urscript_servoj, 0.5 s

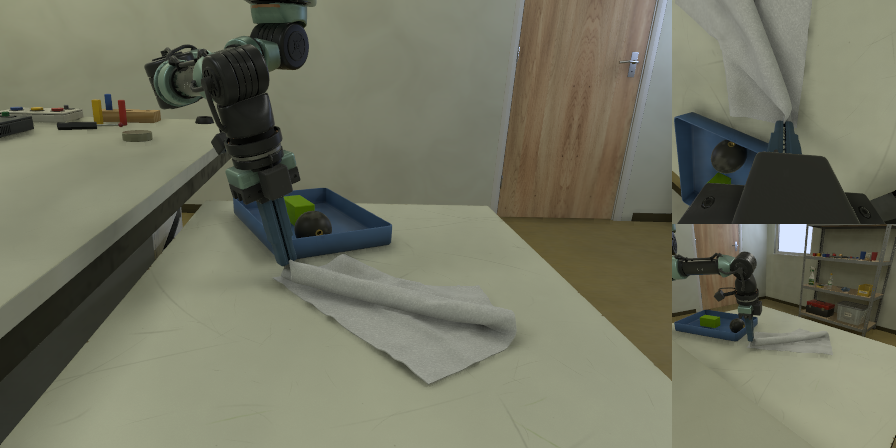R joints 36 77 -80 72 90 -96 1, 543 49 759, -15 21 -97, 56 -79 -26, 2. Torso joints 413. Camera 1189 103 1019, -95 2 -32, 1 100 2
servoj([0.6207, 1.3477, -1.3885, 1.2519, 1.5673, -1.6730, 0.0105])
rq_move(250)
set_torso([0.413])

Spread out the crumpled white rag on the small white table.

servoj([0.5987, 1.4381, -1.3582, 1.4826, 1.6085, -1.7248, 0.2780])
rq_move(255)
